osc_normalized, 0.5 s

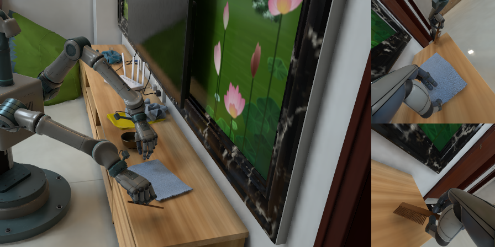R 823 -204 448, 30 -5 -95, 95 -10 31, 0, tips 18 36 105, 19 58 104, 7 32 70, -8 29 64, -17 30 57. L 638 121 421, 4 -4 -100, -85 52 -6, 30, tips 15 -25 122, 23 -70 123, 7 -70 123, -9 -31 78, -18 -33 70. Camera 1298 -1118 1256, -33 84 -44, 91 40 8

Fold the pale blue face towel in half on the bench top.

[0.000, 0.000, 0.000, 0.000, 0.000, 0.000, 1.00, 0.000, 0.000, 0.000, 0.000, 0.000, 0.000, 0.000, 0.000, 0.000, 0.000, 0.000, 0.000, 0.000, 0.000, 0.000, 0.021, -0.006, -0.173, 0.000, 0.000, 0.000, 0.49, 0.004, -0.023, 0.002, 0.000, 0.016, 0.000, -0.001, 0.017, 0.001, 0.000, 0.000, 0.000, 0.000, 0.000, 0.000]
